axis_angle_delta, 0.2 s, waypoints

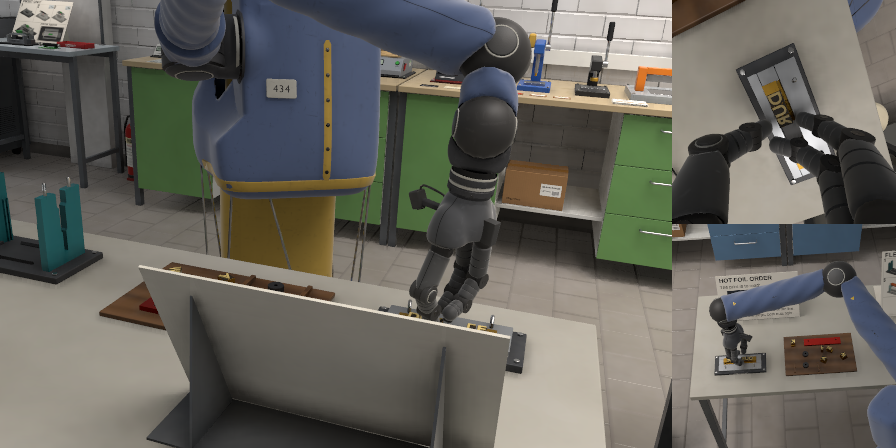R 850 52 936, -9 -6 -99, -50 86 -1, 13, tips 0 -27 177, 15 24 178, -15 -7 164. Base. Camera 1599 -322 1358, -90 26 -35, 26 97 4

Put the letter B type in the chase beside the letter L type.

position: -2.0 -3.6 2.0; rotation: 0.61 -0.78 0.09 5.6; gripper: 1.3; thumb: 0.0 0.0 0.0; index: 0.0 -0.1 0.0; middle: 0.0 0.0 0.0
base: 0.0 0.0 0.0
